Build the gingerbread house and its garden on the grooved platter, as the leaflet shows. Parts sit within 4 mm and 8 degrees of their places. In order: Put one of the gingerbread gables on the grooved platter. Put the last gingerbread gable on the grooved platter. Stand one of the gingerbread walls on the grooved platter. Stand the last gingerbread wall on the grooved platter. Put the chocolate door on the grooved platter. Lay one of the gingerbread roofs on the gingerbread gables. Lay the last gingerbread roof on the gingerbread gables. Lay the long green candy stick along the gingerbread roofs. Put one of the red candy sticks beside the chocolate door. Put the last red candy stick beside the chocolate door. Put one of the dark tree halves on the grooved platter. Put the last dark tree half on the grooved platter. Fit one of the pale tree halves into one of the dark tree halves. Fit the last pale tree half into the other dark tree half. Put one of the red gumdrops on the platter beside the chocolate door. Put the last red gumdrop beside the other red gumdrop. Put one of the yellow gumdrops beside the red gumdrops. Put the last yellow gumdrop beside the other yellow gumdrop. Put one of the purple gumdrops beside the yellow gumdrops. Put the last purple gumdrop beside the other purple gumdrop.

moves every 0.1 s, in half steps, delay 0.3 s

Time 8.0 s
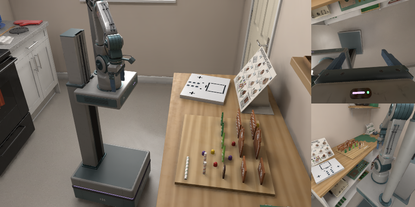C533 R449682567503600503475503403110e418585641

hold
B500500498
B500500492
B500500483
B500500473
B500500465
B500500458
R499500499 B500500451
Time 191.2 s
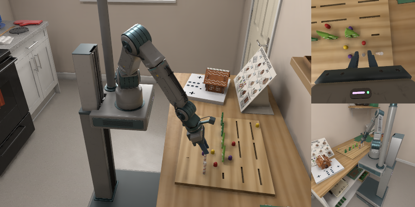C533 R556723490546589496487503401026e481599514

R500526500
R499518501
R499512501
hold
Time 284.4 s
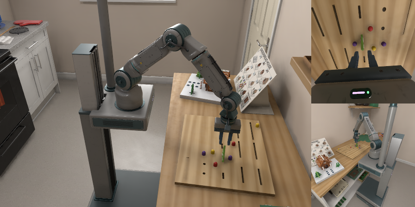C533 R577723502504600498401504516026e521606538

R499540504499500501500
R501536504
R501530504
R501524501
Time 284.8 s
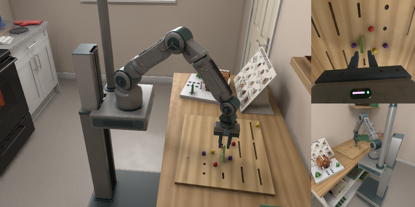C533 R577729502503600498401504516026e523609537

R500516500
R500510500
hold
hold
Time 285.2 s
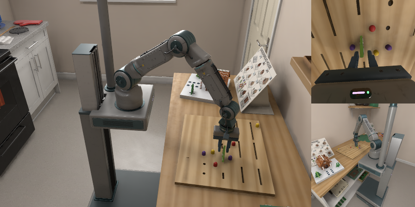C533 R577735503503600497401503515026e526612536

R500500500
hold
R500500500500498500495
R501500499
R501500496500500500495
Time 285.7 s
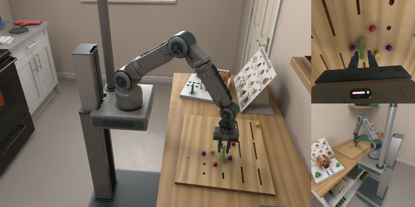C533 R577736503503600497401503515026e526613536

hold
R500500497500500500495
hold
R500500500500500500497
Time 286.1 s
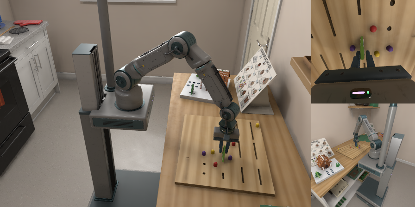C533 R577736502503600497401503515016e526613536

hold
R500500500500500500497
R500496500
R500488500
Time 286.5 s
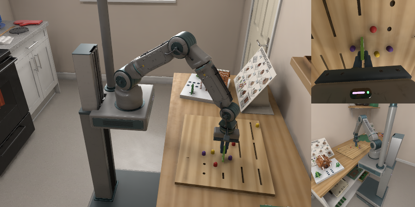C533 R577736502503600497401503515007e526613536

R500476500
R499464501
R499452501
R499440504500498500500
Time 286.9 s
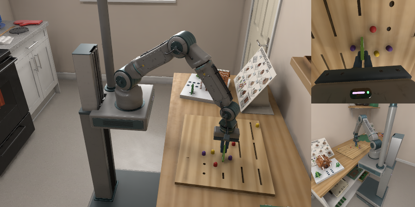C533 R577735502503600497401503515006e526613536

R498440521500494500500
R492452549500486500500
R488468576500480500500
R485478593500474500500e473462538
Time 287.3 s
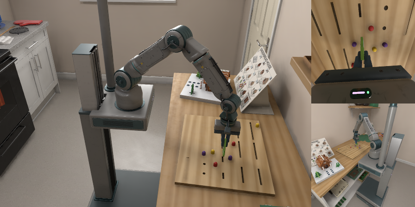C533 R577724503503600497401504514006e522607538

R485484602500472500500
R482488602500472500500
R481492603500472500500
R478494603501470501500
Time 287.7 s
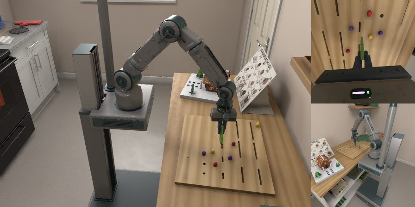C533 R575718519504600497400504498006e517599546

R479496602501470501500
R479494602501472501500
R482490604500472500500
R485490604500470500500
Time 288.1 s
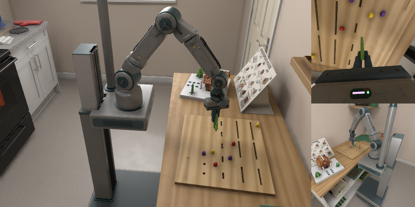C533 R570716540504600498403504478006e512593555

R485492604500470500500
R485494602500472500500
R482492602501472501500
R481490603501472501500
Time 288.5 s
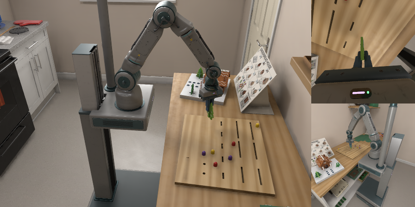C533 R566714562505600499409504458006e508589564

R476488604500470500500
R473488604500470500500
R475488603500472500500e490494527
R476490604501472501500
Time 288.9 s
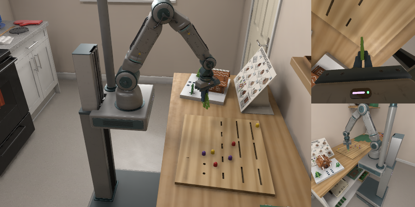C533 R562713583504600500420503440006e506587572

R479490604501472501500
R479490604500470500500
R479490602501470499500
R478494600501472499500
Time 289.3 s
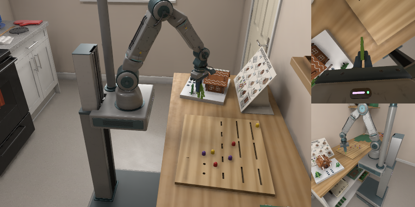C533 R557710604504600501434503425006e503586578

R479494599501472501500
R481492597501472501500
R484494589500476500500
R489502575500480500500
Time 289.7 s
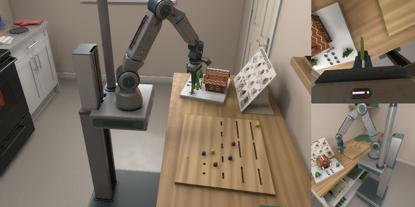C533 R552709626505600502451504413006e503586586

R497512559500486500500
R507520541
R511520526
R508516517
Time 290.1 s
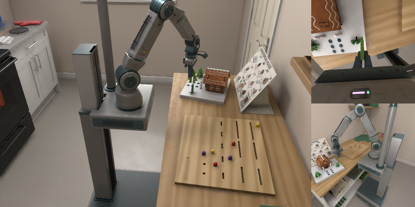C533 R549708643503600502466503406006e506589593

R507510510
hold
hold
R499500499
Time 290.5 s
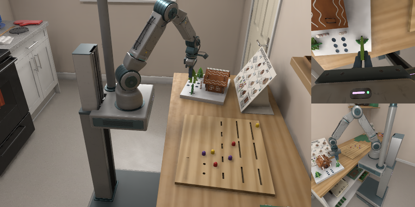C533 R551712649504600502468503405006e510593598

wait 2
R499502501
R499504501
R500504503
R501504501
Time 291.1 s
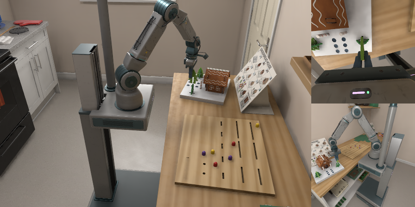C533 R551713649504600502468503405006e511593598

hold
R499504501
R499506501
R500510500
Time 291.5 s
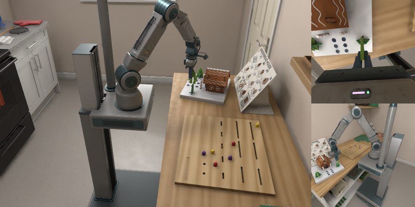C533 R551714649504600502467503405006e511594599

R500512497
R499512499
R499512499
R500512500
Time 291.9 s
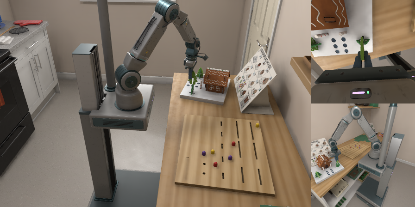C533 R551715649504600502468503405006e512594599

R500510500
R499510501
R499510501
R499512501
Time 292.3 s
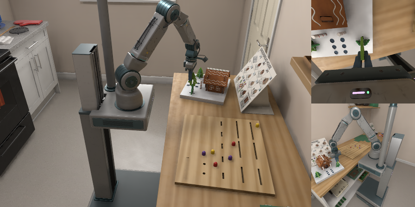C533 R551718649504600502468503405006e513595600

R500510500
R500510500
R500510500
R500510500
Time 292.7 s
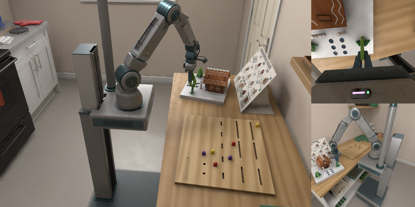C533 R550720649504600502468503405006e514596601

R500510500
R500508500
hold
hold
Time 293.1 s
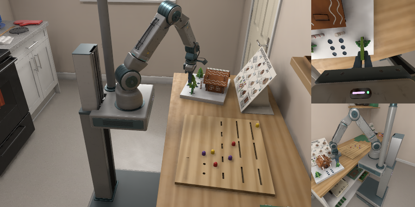C533 R550722649504600502467503406006e515597602

hold
R500500497
R501502496
hold
R503500497
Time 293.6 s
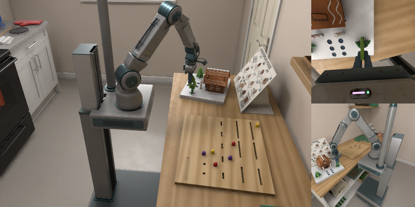C533 R550723649504600502468503405006e515598603

hold
hold
hold
hold
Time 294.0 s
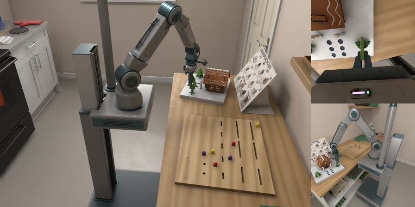C533 R551723649504600502468503405006e515598602

R500502500
hold
R500504500
R500506500
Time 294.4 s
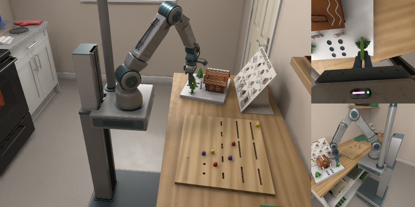C533 R551723649504600502468503405006e515598602

R500508500
R500508500
R500506500
R500506500
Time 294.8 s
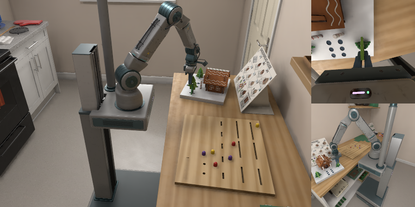C533 R551724649504600502468503405006e516598603

R500506500
R500506500
R500506500
R499506499
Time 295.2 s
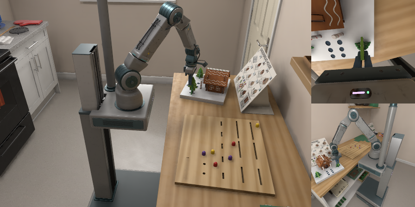C533 R551726649504600502468503405006e517599603

R499504499
R500504500
R500506500
R500508500
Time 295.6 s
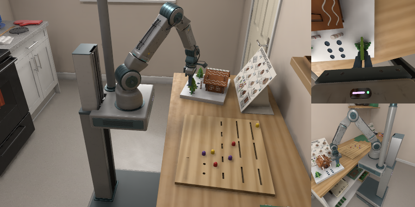C533 R551727649504600502468503405006e517600604

R500508500e509506497
R500506500
R500506497
R499506499
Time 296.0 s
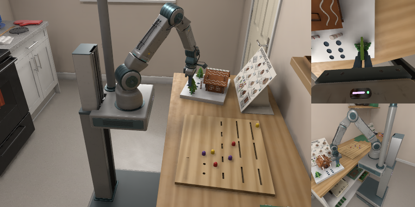C533 R551728649504600502468503405006e518600604

R499506501
R501506501
R501506499
R501506499
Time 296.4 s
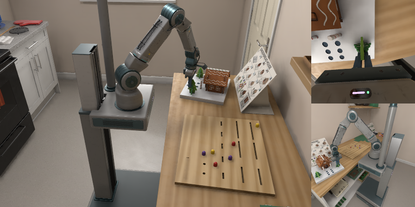C533 R551730649504600502468503405006e519601604

R500506500
R500506500
R500506500
R500506500
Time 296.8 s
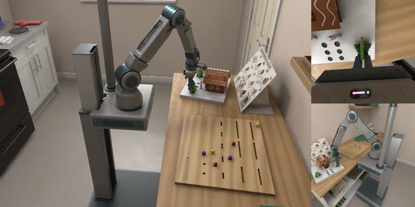C533 R551731649504600502468503405006e519602605

R500506500
R500508500
R500508500
R500508500
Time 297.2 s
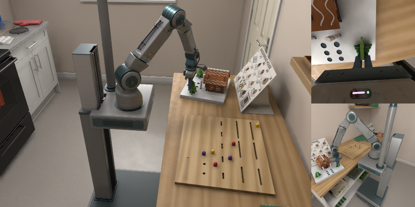C533 R551733649504600502468503405006e520603605

R500506500
R500506500
R500506500
R500506500
